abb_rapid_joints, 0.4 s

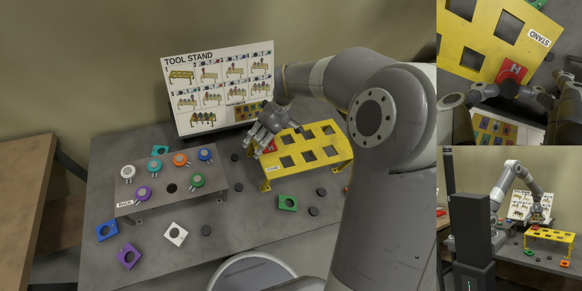R joints 18 33 2 96 -16 59 -145, 610 -158 186, 0 2 -100, -39 92 2, 32, tips 0 -29 157, 30 94 176, 0 27 160, -30 95 176. Torso joints 756. Base. Camera 222 151 839, 52 -14 -84, -27 -96 0
MoveAbsJ [18.2,33.5,2.2,96.2,-16.2,59.3,-145.2], vmax, fine, tool0;
g_MoveTo 32.0;
Set_thumb [0.0,-28.8,157.3];
Set_index [30.3,94.0,176.0];
Set_middle [0.0,26.5,159.7];
Set_ring [-30.3,95.0,176.5];
Set_torso [756.1];
Set_base [0.0,0.0,0.0];

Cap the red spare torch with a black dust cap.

MoveAbsJ [18.2,34.1,2.3,96.3,-16.0,58.6,-144.9], vmax, fine, tool0;
g_MoveTo 17.3;
Set_thumb [0.0,-23.4,155.8];
Set_index [30.3,94.0,175.9];
Set_middle [0.0,18.3,156.6];
Set_ring [-30.3,94.7,176.6];
